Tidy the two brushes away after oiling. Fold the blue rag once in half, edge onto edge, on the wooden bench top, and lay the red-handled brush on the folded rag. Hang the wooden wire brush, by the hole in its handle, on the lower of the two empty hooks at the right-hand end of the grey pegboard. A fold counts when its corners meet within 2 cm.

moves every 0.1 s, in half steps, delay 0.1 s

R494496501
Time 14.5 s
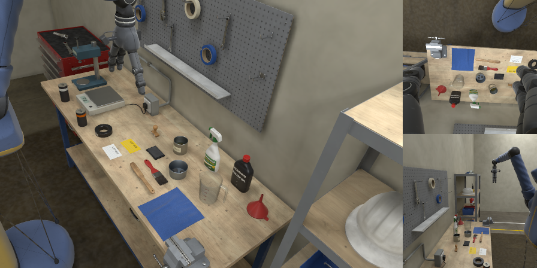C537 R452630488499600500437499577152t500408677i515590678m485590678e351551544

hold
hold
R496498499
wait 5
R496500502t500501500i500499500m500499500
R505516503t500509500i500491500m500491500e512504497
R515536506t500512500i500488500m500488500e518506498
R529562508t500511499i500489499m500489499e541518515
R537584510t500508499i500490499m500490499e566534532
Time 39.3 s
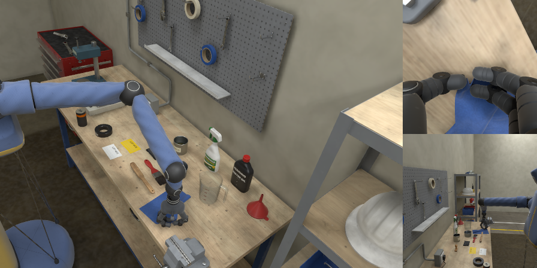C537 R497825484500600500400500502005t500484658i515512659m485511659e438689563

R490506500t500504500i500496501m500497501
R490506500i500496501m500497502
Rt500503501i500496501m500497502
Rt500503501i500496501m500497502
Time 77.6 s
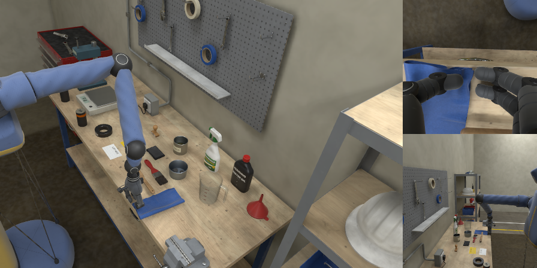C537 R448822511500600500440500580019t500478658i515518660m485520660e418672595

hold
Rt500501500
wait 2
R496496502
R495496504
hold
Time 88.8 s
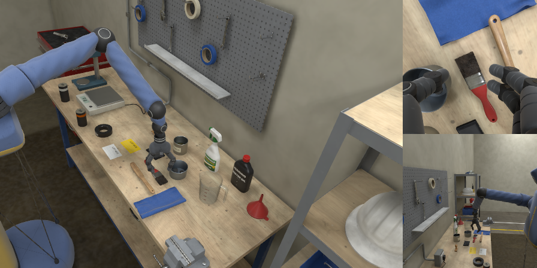C537 R474801556505599488402503480064t500455677i515541678m485542678e392651616

R479496527494462501500t500499500m500502500e467520528
R477496525494462501500
R478496524496464499500i500501500e472514522
R481496523497468500500e482496512
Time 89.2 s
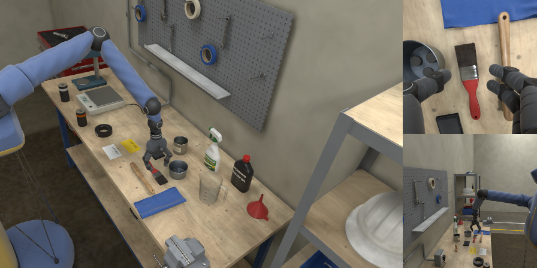C537 R471801561508599487410502457063t500456677i515542678m485542678e385653621

R486496517497476500500e494488501
R487496511497484500500e500488497
hold
hold
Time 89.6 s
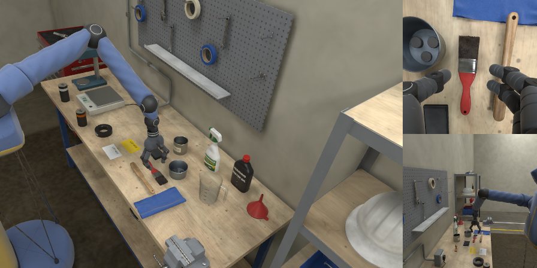C537 R468801565510599486420500441064t500456677i515542678m485542678e382651623

hold
R500516507
R502536511500502500500
R500550510
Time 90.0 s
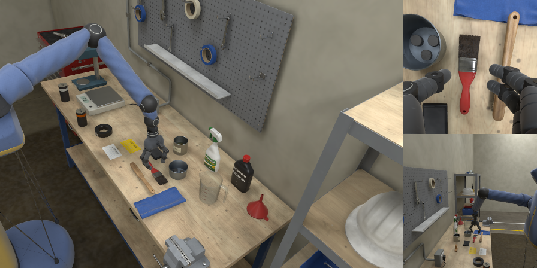C537 R468802565511599486420500440064t500456677i515542678m485542678e382651623

R501550508
R499548504
R496544502
R496538499e516532494
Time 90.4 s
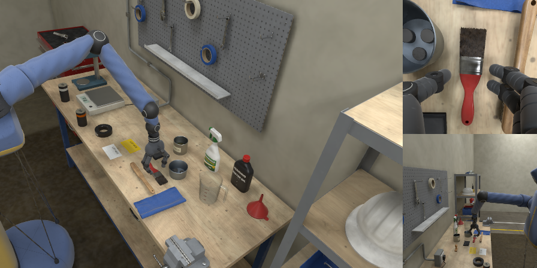C537 R469813567510599486419500441064t500456677i515542678m485542678e384660624

R496532499e519528491
R497516500
R497504500
hold
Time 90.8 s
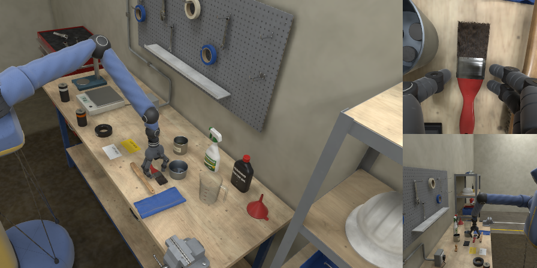C537 R468820567510599486419500441064t500456677i515542678m485542678e386664623

hold
Rt500504500i500496500m500496501
Rt500505500i500495500
Rt500505500i500495500
Rt500505500i500495500m500495500
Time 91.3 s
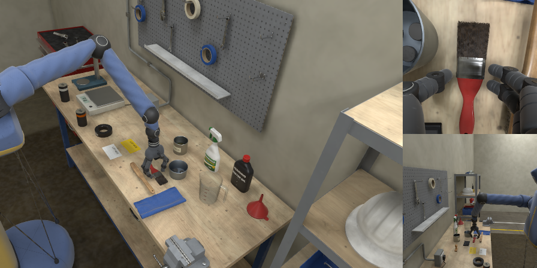C537 R468820567509599486419499441059t500459677i515540678m485541678e386664623

Rt500505500i500495500
Rt500505500i500495500
Rt500505500i500495500m500495500
Rt500499500i500501500
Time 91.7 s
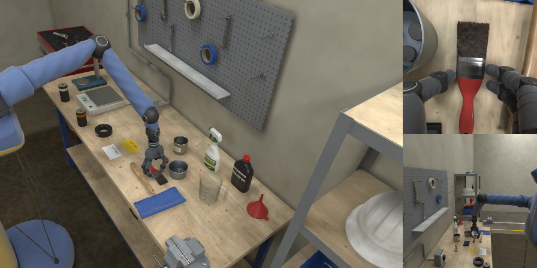C537 R468820567509599486419499441051t500465677i515534678m485541678e387664623

Rt500499500i500501500
Rt500505499i500496499m500498500
Rt500507499i500494499m500496500
Ri500495499
Ri500495499
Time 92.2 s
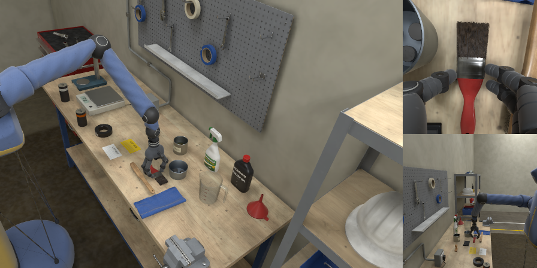C537 R468820567509599486419499441048t500466677i515534678m485540678e387664623

Ri500494499m500495500
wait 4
R499498502
R499488502
R497474500
R494454498t500505499i500493499
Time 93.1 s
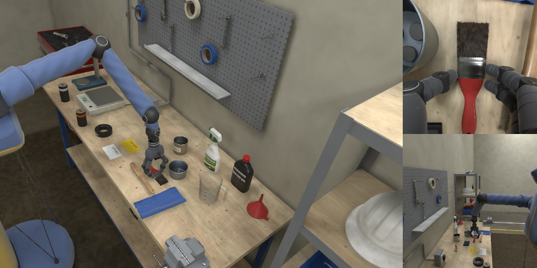C537 R469819567509599486419499441045t500468677i515534678m485537678e386664623

R492444497t500505499m500497500
R492446497t500505499i500496500m500496499
R494460498t500503501i500497501m500495500e502476494
R496478499t500502501i500497501m500496500
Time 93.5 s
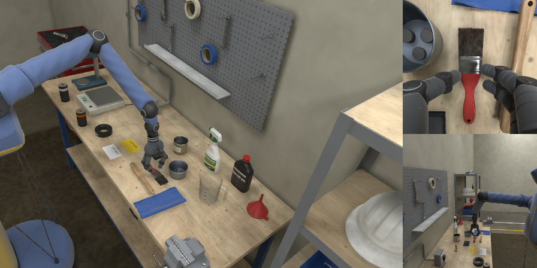C537 R468810566510599486419500441034t500474675i515527677m485534678e383657624

R498492499t500502501i500496501m500496501
R497498500t500504500i500495500m500496500
Rt500504500i500495500m500495500
Rt500504500i500494500m500495500
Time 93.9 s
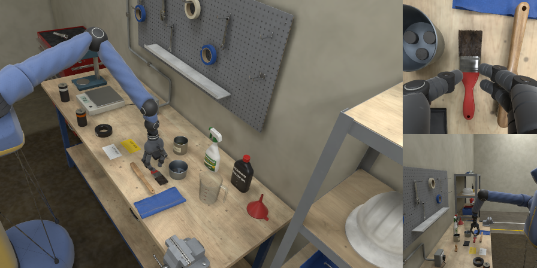C537 R468807566510599486419500441026t500477676i515522678m485529678e383655624

Rt500504500i500495500m500495500
Rt500504500i500495500m500495500
Rt500504500i500495500m500495500
Rt500504500i500495500m500495500
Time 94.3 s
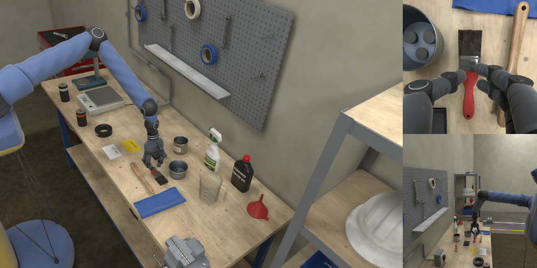C537 R468807566510599486419500441015t500482676i515516678m485523678e383655624

Rt500504500i500494500m500495500
Rt500504500i500494500m500495500
Rt500504500i500495500m500495500
Rt500498500i500504499m500498500
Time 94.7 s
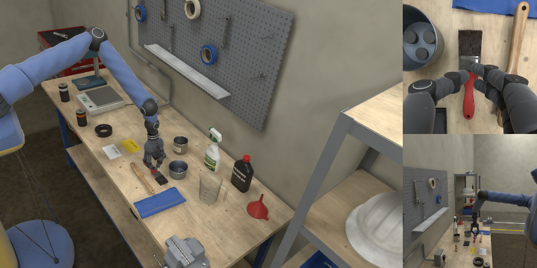C537 R468807566510599486419500441003t500487676i515510678m485517678e383655624

R496498502t500487500i500515499m500507500
R493498507t500479500i500519500m500517500
R490500510502500501500t500476500i500522500m500522500
R489500512t500482500i500520500m500519500
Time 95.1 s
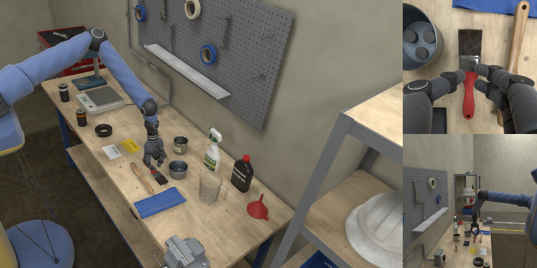C537 R467807567510599486419500441022t500477676i515520678m485522678e382655624

R489500509i500514500m500511500
R489498509
R490498510502500501500e510496493
R490500510e513486489
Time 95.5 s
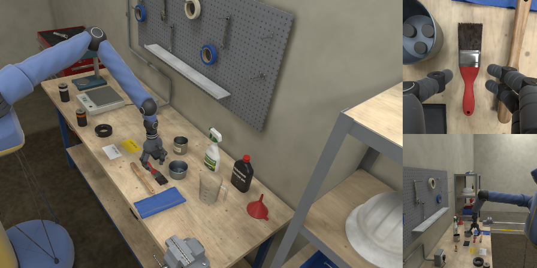C537 R465808569509599487419500441058t500459676i515540678m485540678e381654624

R491500509e515484486
R490500510502500501500e514484488
R489498512e513490489
R489498512
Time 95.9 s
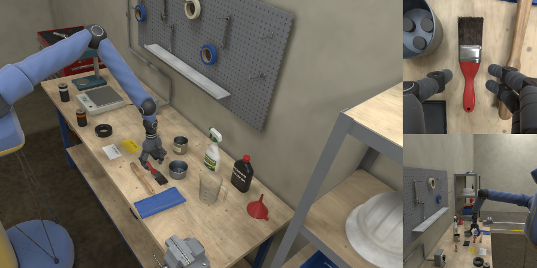C537 R464809571509599488419500441059t500459676i515540678m485540678e383651623

R489500509503500500500
R490500510
R491500509502502501500
R489500509
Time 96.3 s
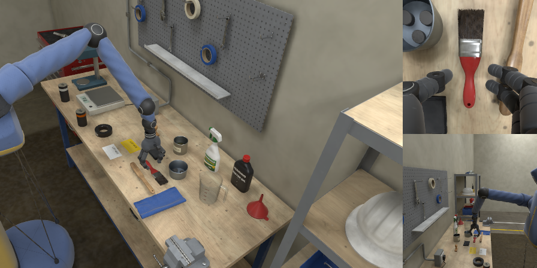C537 R462809573508599490419501441059t500459676i515540678m485540678e382650623

R489498509
R489500512502500501500
R489500512
R490500510
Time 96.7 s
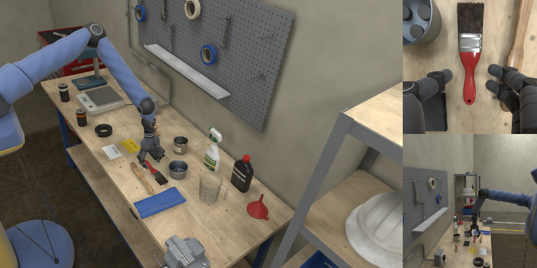C537 R461810575507599490419500442059t500459676i515540678m485540678e381650623

R489500509
R489500509502500501500
R490500510e510496493
R490498510502500501500e514488488
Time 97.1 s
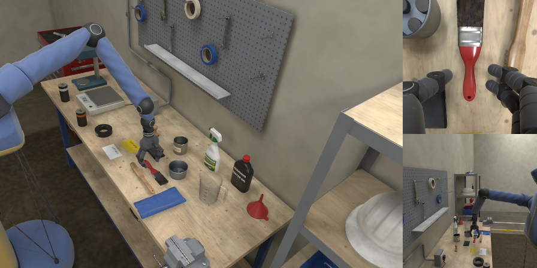C537 R459811577507599491419500442059t500459676i515540678m485540678e380650624

R490498510e515486486
R489500509502500501500e514486488
R490498510e513490489
R490500510
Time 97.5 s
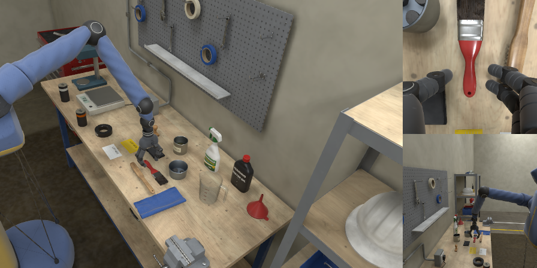C537 R457811579506599492419500442059t500459676i515540678m485540678e382646622

R490500510503500500500
R487500511
R489500509502500501500
R489500509
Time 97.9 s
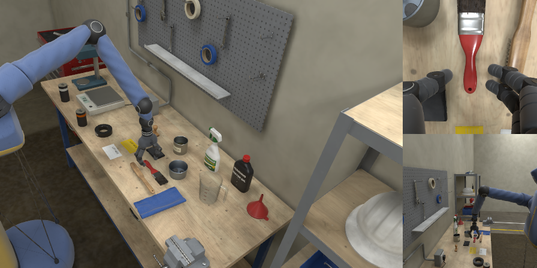C537 R456812582506600493419501442059t500459676i515540678m485540678e381645622

R490500510502500501500
R490500510
R490500510
R489500509502500501500
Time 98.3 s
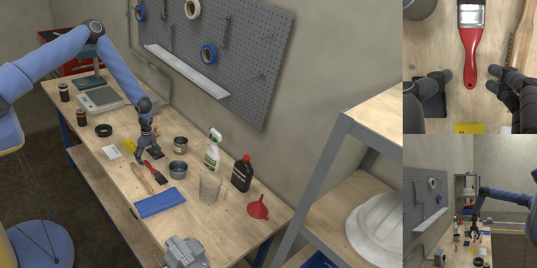C537 R454812584505600494419500442059t500459676i515540678m485540678e381645622

R489500509
R490500510
R490500510502500501500
R490498510
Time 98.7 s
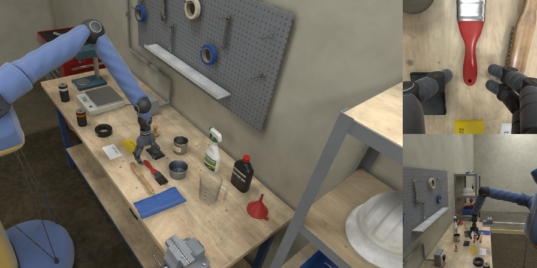C537 R452813586504600495419500442059t500459676i515540678m485540678e380646623

R490498510
R489500509
R489500509502502501500e510494493
R490500510e518488486
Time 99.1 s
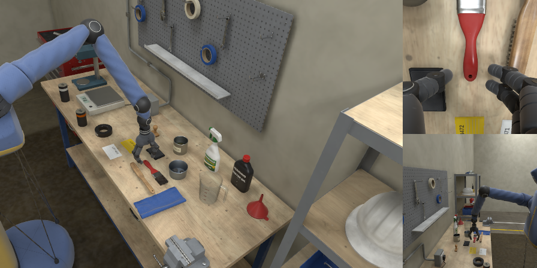C537 R451814588504600495419500442059t500459676i515540678m485540678e379645623

R490500510502500501500e517490487
R490500510
R490498510502500501500
R489500512
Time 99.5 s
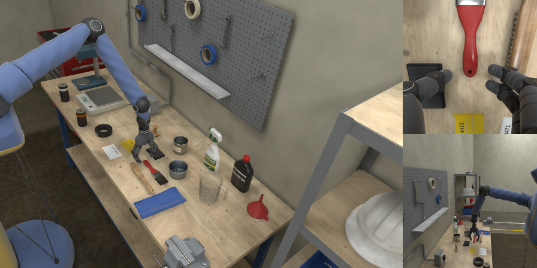C537 R449814590503600496418500442059t500459676i515540678m485540678e380643622

R491506509
R493514507
R495522504
R496528502503500500500
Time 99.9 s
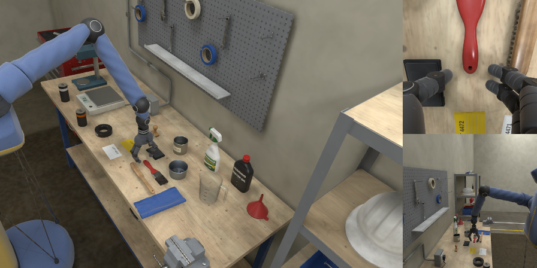C537 R448816592502600496418500442059t500459676i515540678m485540678e380644623

R497522500
hold
hold
R500482497
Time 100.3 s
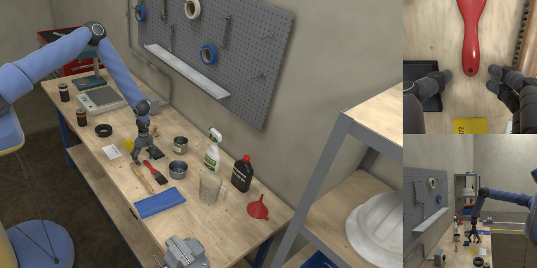C537 R448820592502600498418500442059t500459676i515540678m485540678e382648622

R503464492
R516456474
R529462457498498499500e531484473
R544478435500496500500
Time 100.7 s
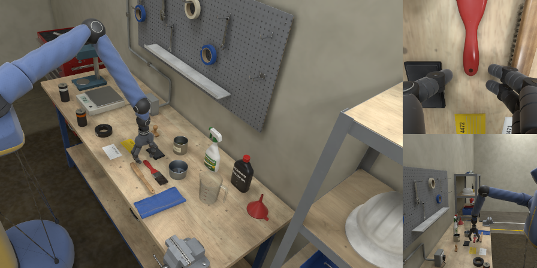C537 R451814588502600498418501442059t500459676i515540678m485540678e383643620

R556490422500494500500
R558498419
R555498426500496500500e565520453
R538496443500496500500e553516460
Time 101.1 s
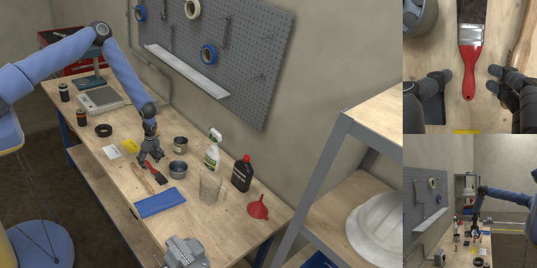C537 R462813573502600498420500439059t500459676i515540678m485540678e396645611

R525494461e534510473
R510494483e517506487
hold
hold
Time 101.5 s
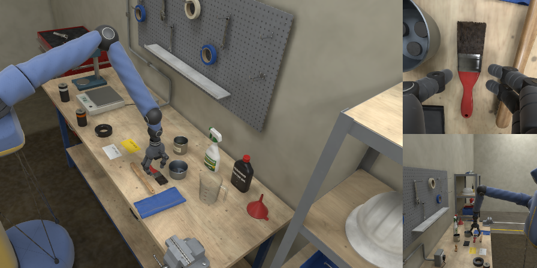C537 R468813566502600498421500438059t500459676i515540678m485540678e400645608

hold
R498510499
R498520499
R500526500500498500500
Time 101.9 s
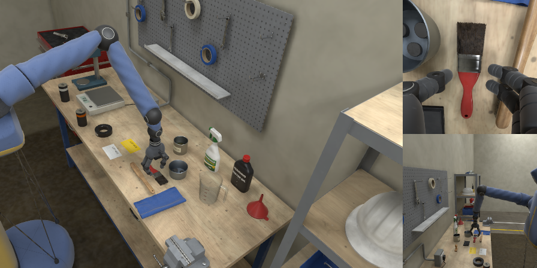C537 R468813566502600498421500438059t500459676i515540678m485540678e400646608

R500526500
R498524499
R497520500
R497510500
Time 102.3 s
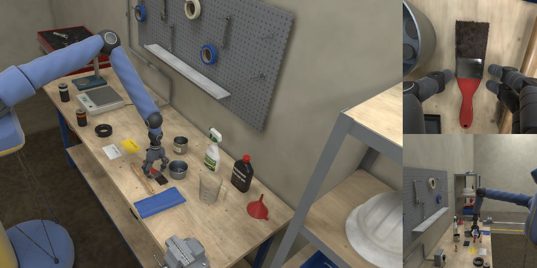C537 R468819565502600497422500438059t500459676i515540678m485540678e402651608

hold
hold
Rt500504500i500496500m500496500
Rt500505500
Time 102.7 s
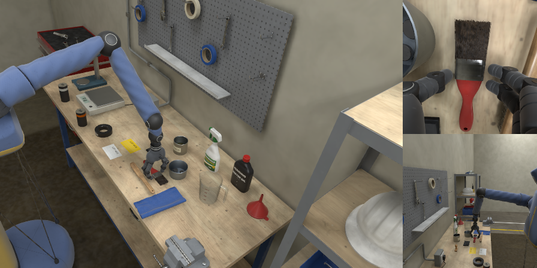C537 R468820565502600497422500437059t500459676i515540678m485540678e403652608

R496502499500500497500t500505500i500495500
Rt500505500i500495500m500496501
R497502500t500505500i500495500
Rt500499500i500501500m500496501
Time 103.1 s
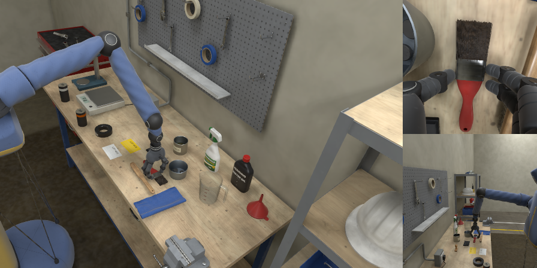C537 R468820565502600497422499437051t500464677i515535678m485539677e402652608

Rt500499500m500495500
hold
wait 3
Rm500500501
Rt500509498i500494499m500494499
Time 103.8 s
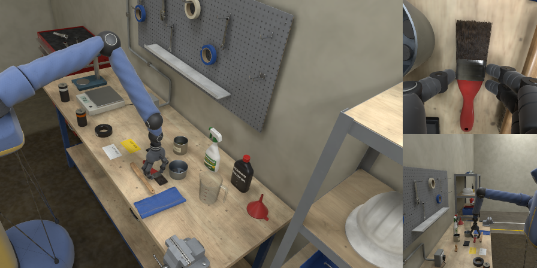C537 R468820565501600497422499437052t500463677i515536678m485539678e402652608

Rt500517495i500487497m500487498
Rt500523493i500482496m500481496
Rt500520494i500481495m500486497
Rt500520494i500479495m500486498
Ri500478495
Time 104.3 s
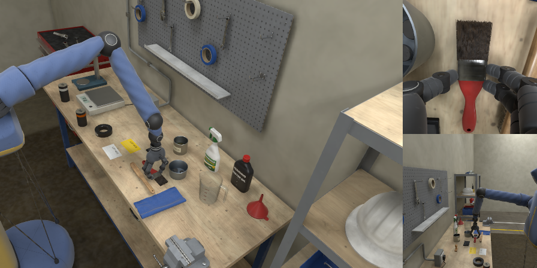C537 R468821565502600497422499437044t500469676i515536678m485534677e402652608

hold
Rm500486497
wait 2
R496500502
R497490500
R497476500
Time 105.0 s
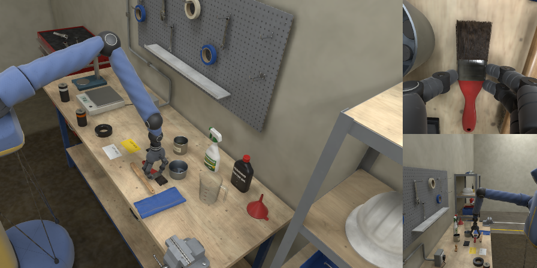C537 R468820565502600497422500437044t500468676i515535678m485533677e402652608

R494454498e495470497
R492442497e495462494
R492444497e493466495
R492460497e495480497
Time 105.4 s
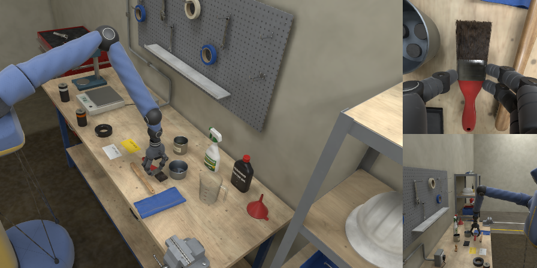C537 R467811565503600497422500437044t500468676i515535678m485533677e399644608

R497476498
hold
R499496502
hold
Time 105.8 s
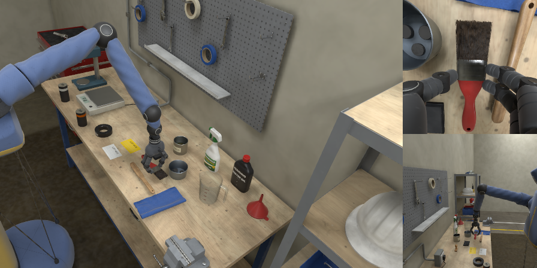C537 R467808565503600497422500437044t500468676i515535678m485533677e398642608

hold
R496496499
R496496499
hold
hold
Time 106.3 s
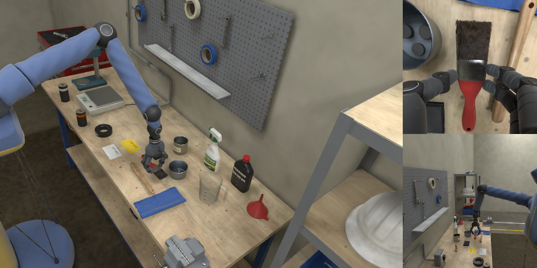C537 R467808565503600497422500437044t500468676i515535678m485533677e398642608

hold
R497496493500494500500
R500494486500486500500
R506492477500476500500
R509492470500470500500
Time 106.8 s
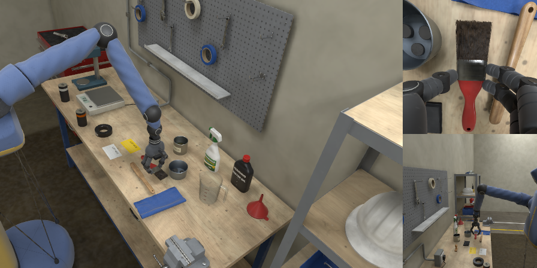C537 R468808563503600497425500434044t500468676i515535678m485533677e399643608

R511490464500466500500
R511490464500464500500
R513490465500464500500e523516485
R510490465500464500500e526518481
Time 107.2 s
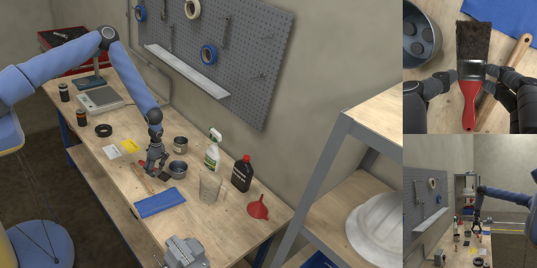C537 R471807556503600498443500418044t500468676i515535678m485533677e401645607

R511490464498464499500e522516483
R510490463498462499500
R512488462500462500500
R512490462500464500500
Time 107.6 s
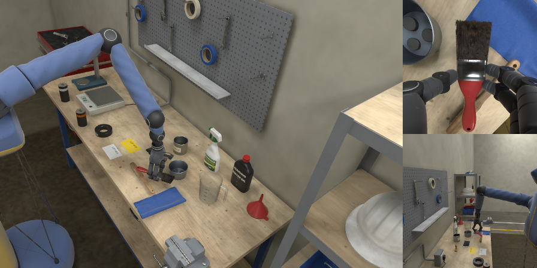C537 R474805549504600499467500406044t500468676i515535678m485533677e404647605

R512494462500464500500
R512496462500464500500
R513496458500464500500
R514498456500464500500e533524472
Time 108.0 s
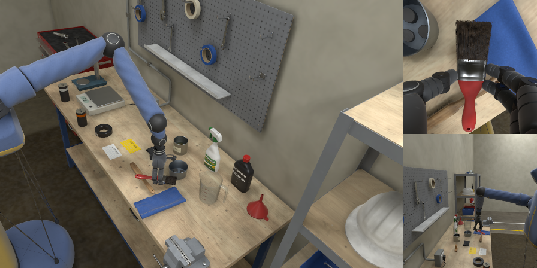C537 R477804541504600500493500400044t500468676i515535678m485533677e409651602

R515500454500464500500e534526470
R515502454500464500500e534530470
R514502456500464500500e531530470
R514500456498462499500e532526466
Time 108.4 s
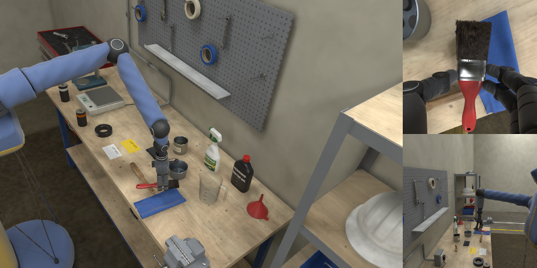C537 R481805530503600501523500403044t500468676i515535678m485533677e416657595

R514502456500462500500e532528466
R515504459500466500500
R511522464500472500500
R507538476501480498500
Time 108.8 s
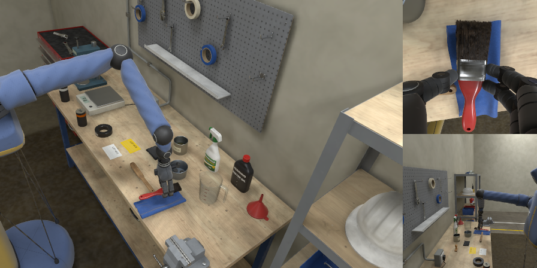C537 R484806522503600501545500411043t500468676i515535678m485533677e420661591

R502546487500490497500
R500546497
R496536502
R494522501500500500500
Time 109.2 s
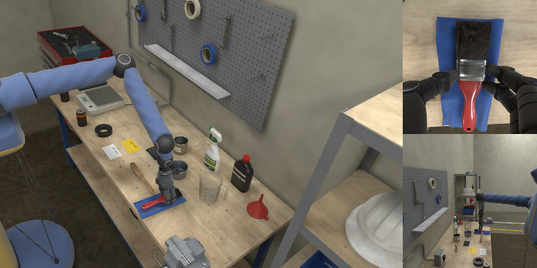C537 R486816519503600502554500416043t500468676i515535678m485533677e423670589

R496508499t500522493i500480495m500485497e510508485
R497500500e508504489
hold
hold
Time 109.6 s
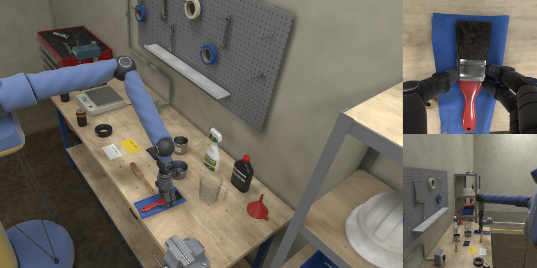C537 R486820519503600502554500416043t500468676i515535678m485533677e424671587

hold
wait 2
R500496500
hold
R497496500
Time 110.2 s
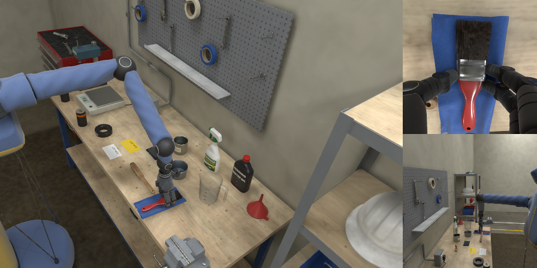C537 R486819519503600502554500416043t500468676i515535678m485533678e424672588

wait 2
Rt500519494i500482496m500487497
Rt500508498i500491498m500495499
Rt500495500i500501499m500504500
Rt500490501i500505500m500507501
Rt500490501i500506500m500508501
Rm500505500
